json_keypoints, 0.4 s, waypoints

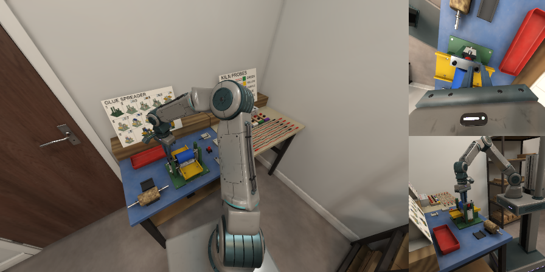R 542 143 992, 1 0 -100, 81 58 1, 16. Base. Camera 3 122 1543, 71 -25 -66, -34 -94 0
{"arm": {"points": [540.6, 142.8, 1112.0, 527.0, 132.0, 991.8, 556.6, 153.3, 992.1]}, "base": [0.0, 0.0, 0.000]}

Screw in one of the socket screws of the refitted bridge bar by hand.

{"arm": {"points": [540.0, 143.9, 1111.1, 537.2, 134.2, 991.1, 545.1, 153.1, 991.1]}, "base": [0.2, 0.0, 0.000]}
